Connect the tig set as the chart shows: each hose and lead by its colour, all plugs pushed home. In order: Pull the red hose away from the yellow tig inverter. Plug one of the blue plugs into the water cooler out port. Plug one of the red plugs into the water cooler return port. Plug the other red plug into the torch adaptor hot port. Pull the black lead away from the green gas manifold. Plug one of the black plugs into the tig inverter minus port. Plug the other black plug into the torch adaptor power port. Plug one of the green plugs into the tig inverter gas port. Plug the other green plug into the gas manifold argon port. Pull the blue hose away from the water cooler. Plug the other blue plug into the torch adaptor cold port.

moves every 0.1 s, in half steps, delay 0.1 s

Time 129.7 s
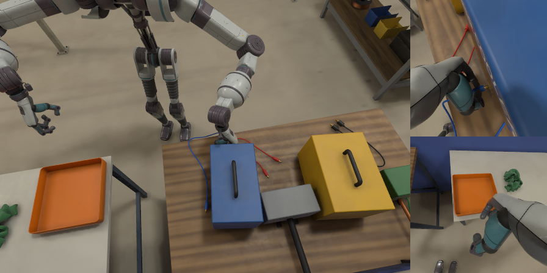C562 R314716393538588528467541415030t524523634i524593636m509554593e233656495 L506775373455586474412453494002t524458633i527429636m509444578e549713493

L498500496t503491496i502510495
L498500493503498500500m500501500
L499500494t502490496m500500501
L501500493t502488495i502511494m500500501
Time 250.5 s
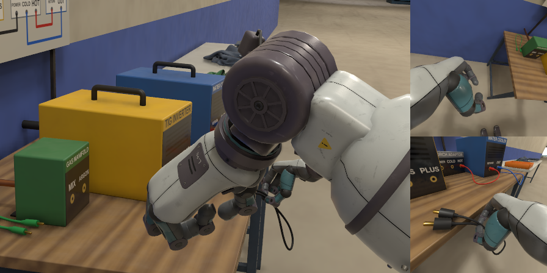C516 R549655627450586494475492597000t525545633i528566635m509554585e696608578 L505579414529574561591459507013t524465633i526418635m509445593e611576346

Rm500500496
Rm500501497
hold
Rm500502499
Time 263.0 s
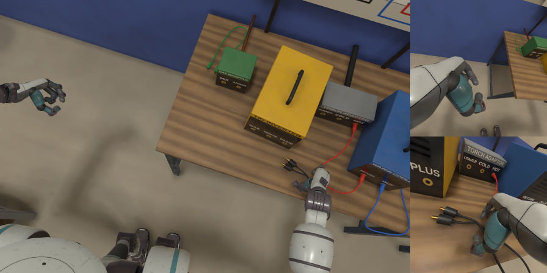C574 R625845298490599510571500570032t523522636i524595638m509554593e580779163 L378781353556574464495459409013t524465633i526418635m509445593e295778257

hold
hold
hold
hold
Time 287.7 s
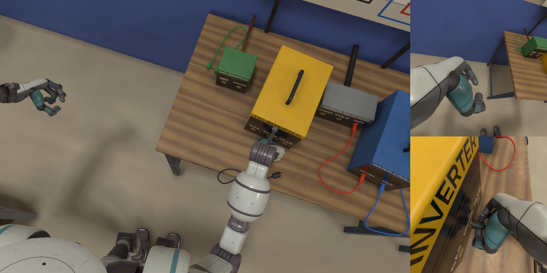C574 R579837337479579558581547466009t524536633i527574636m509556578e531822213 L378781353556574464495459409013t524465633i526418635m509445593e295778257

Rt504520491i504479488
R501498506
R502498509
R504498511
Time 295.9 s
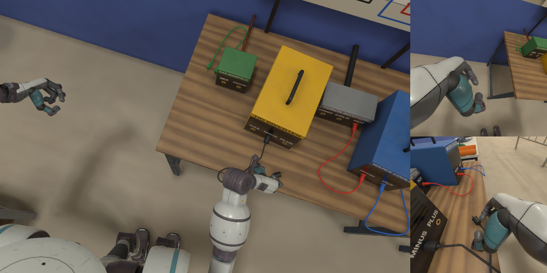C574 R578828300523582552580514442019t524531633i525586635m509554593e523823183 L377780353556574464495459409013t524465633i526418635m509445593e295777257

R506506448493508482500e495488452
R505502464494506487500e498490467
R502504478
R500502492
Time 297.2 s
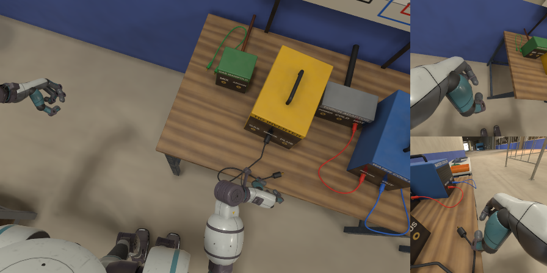C574 R580830287539580546576500435019t524531633i525586635m509554593e521821173 L378780353556574464495459409013t524465633i526418635m509445593e295777257

R533534541500526500500e494518580
R531532541500524498500e499514579
R529530538500522498500e498510573
R524526531500520498500
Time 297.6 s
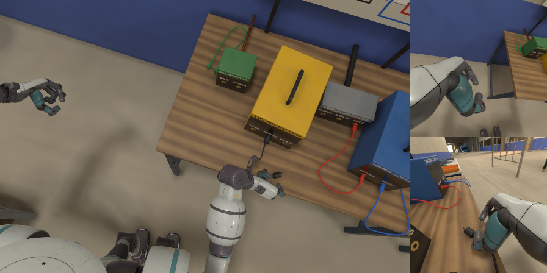C574 R587837295547580538563500423019t524531633i525586635m509554593e519825189 L378781353556574463495459409013t524465633i526418635m509445593e295777257

R520522524500516500500
R511522514500510500500
R506522509502506500500
R503524505500504500500
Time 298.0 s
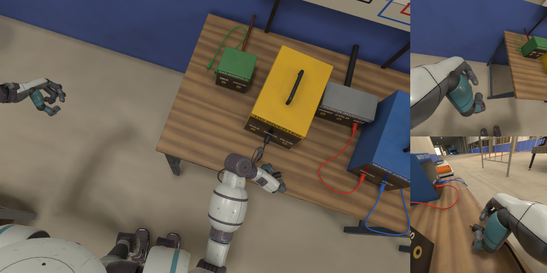C574 R591842301552579533554500416019t524531633i525586635m509554593e518826200 L378781353556574463495459409013t524465633i526418635m509445593e295777257

R502520502
R500512500
hold
hold
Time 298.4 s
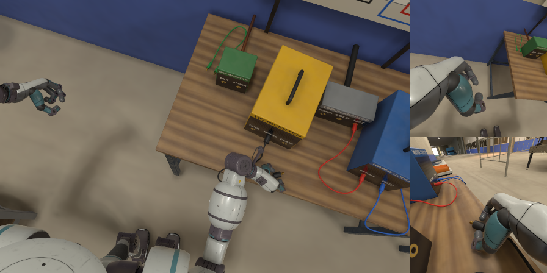C574 R591846301552579532552500415019t524531633i525586635m509554593e517827201 L378780353556574464495459409013t524465633i526418635m509445593e295777257

R500500500
R500502500
R500504500
R500508500
R500510500
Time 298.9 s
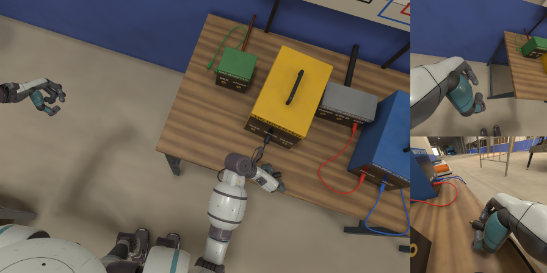C574 R591846301552579532552500415019t524531633i525586635m509554593e516827201 L378780353556574464495459409013t524465633i526418635m509445593e295777257

R500512500
R500500500
Rt500499501
hold
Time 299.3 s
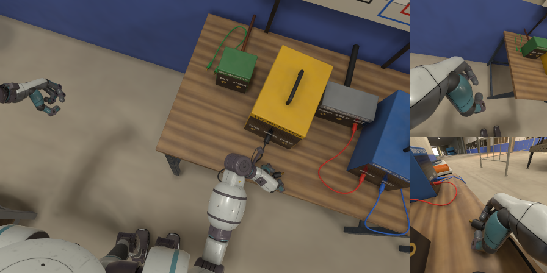C574 R591847301552579532552500415018t524531633i525586635m509554593e516827201 L377781353556574464495459409013t524465633i526418635m509445593e295777257

hold
hold
hold
Rt500502500i500498500
Rt500505500i501495500
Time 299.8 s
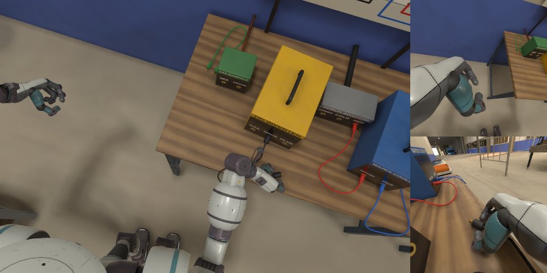C574 R591847301552579532552500415019t524531633i525586635m509554593e516827201 L378780353556574464495459409013t524465633i526418635m509445593e295777257

Ri501495500
Ri501495500
Rt499497500i500495500
Rt500498499i500499499
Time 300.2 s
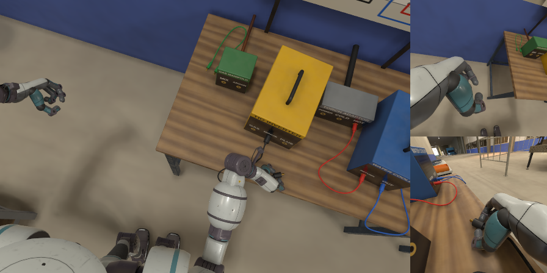C574 R591847301552579532552500415012t525534634i526580636m509554593e516827201 L378780353556574464495459409013t524465633i526418635m509445593e295777257

Rt500502499i501496498m500500497
R500502500t500507498i501495497m500499496
Rt500505499i500496499m500499496
R500502500t500503500i500498500m500500496
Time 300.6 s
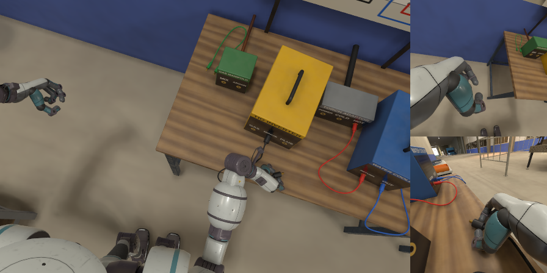C574 R591847301552579532552500415011t525534633i527578634m509554591e516827201 L378780353556574464495459409013t524465633i526418635m509445593e295777257

Rm500500496
Rt500503499i501497499m500500496
Rt500504499i501496499m500500496
Rt500505498i501495498m500500496
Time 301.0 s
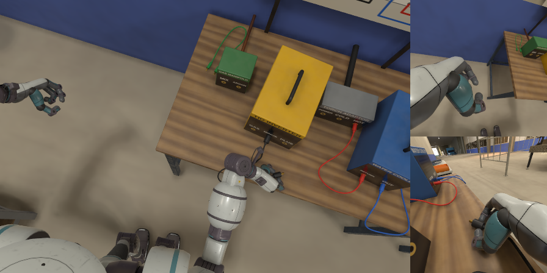C574 R591847301552579532552500415011t525535633i527578635m509554586e516827201 L377780353556574464495459409013t524465633i526418635m509445593e295777257

Ri501494498m500500496
Rt500506498i501493498m500500496
Rt500507498
Ri501493497m500501497
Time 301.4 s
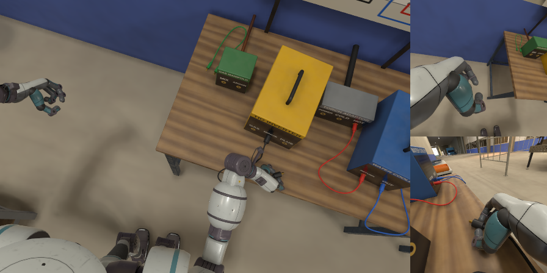C574 R591847301552579532552500415010t525536633i527577635m509554581e516827201 L378780353556574463495459409013t524465633i526418635m509445593e295777257

hold
R500498500t500509497i501491496m500501499
R502480498502498500500t501515494i502485493m500500501
R506462499502498498500t502517493i503483491
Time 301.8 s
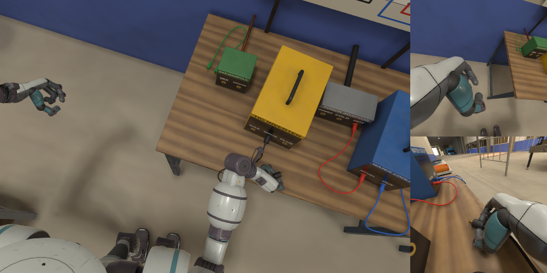C574 R591847301552579532552500415010t524536632i526577635m509555579e516827201 L378781353556574463495459409013t524465633i526418635m509445593e295777257

R513450498502496498500t502513496i502487494m500501499
R518452500504492501500t502508498i502491496e524494492
R532460502508488502500e532492482
R546472503512484502500e534490472
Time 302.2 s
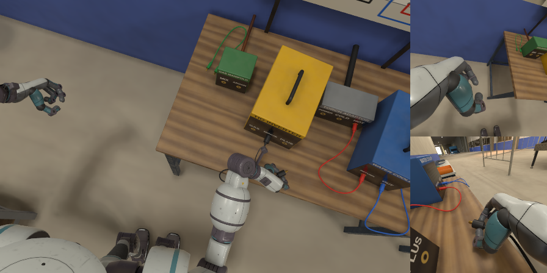C574 R594837301550578536556502417009t523537632i527577635m509556578e519826200 L377780353556574464495459409013t524465633i526418635m509445593e295777257

R560484506515478505500t502509497e536488462
R569488510517472505500t503512496i502488494e541484457
R570490516519470508500t503514495i502486493e545482458
R568490519518470510500t503516494i502484492e546480462
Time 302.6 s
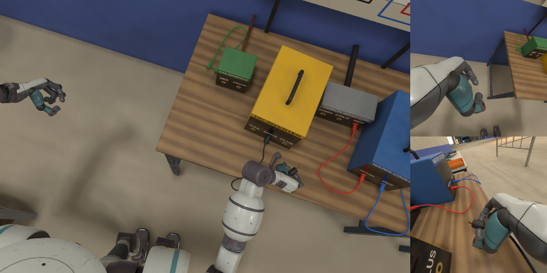C574 R607834304540575552569513428009t524537632i527577635m509556578e527824194 L378780353556574464495459409013t524465633i526418635m509445593e295777257

R564492525518468510500t503517493i503483491e549478469
R559494530517468509500t503519492i504481490e550476473
R555498533515468509500e555474478
R552496539514466511500
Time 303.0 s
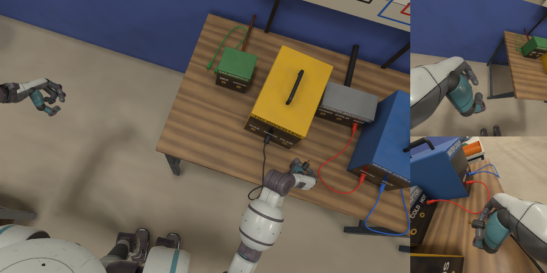C574 R619833311522571568581525448008t523538632i528576635m509556578e537819188 L378780353556574464495459409013t524465633i526418635m509445593e295777256

R549502542512466513500
R548500548510468512500
R544502556508470512500
R539504561506472511500e566464529
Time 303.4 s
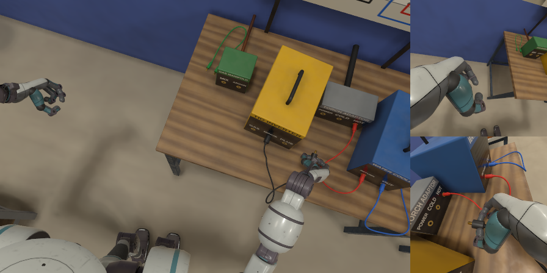C574 R628833321499566575588536470008t522538632i529576635m509556578e550813188 L378780353556574464495459409013t524465633i526418635m509445593e295777257

R532508563504476509500e560466538
R526508566502478509500t506518493i501481489
R519510567500480508500
R516510566499482506500
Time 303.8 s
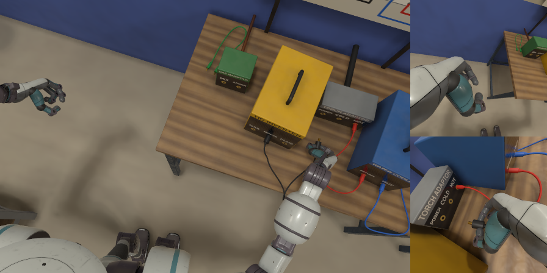C574 R633834335481564575589543487008t523538632i528576635m509556578e562806196 L378780353556574464495459409013t524465633i526418635m509445593e295777257

R514510562499486506500
R514508556499488504500
R510506543499490504500
R507506528500494502500
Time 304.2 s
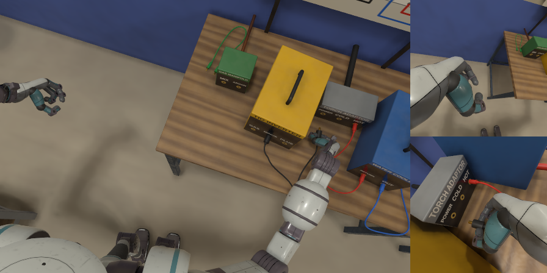C574 R636836347470563572589546496008t524538632i527576635m509556578e568801209 L378780353556574463495459409013t524465633i526418635m509445593e295777257

R504502513
R501500504500498500500t504517494i503483491
R500498500500500500500t503513496i502486493m500500499
R500500500t503509498i501490495m500500498
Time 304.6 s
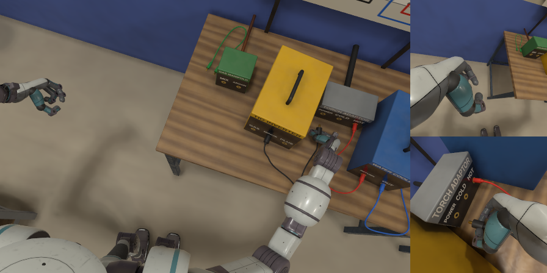C574 R636836350468563571588547498008t524538632i526576635m509556578e570800213 L378780353556574464495459409013t524465633i526418635m509445593e295777257

Rt503507498i501491496m500500499
Rm500500501
hold
hold
